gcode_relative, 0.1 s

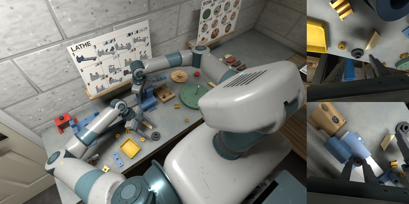R 591 -62 100, 0 0 -100, -65 76 0, 33. L 383 0 60, -49 -42 -77, 65 -76 0, 80. Base. Camera 48 221 926, 47 -34 -82, -56 -83 1

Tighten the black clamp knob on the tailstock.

T1 G91 G1 X0.0 Y0.0 Z0.0 A0.0 B0.0 C0.0 S30.2
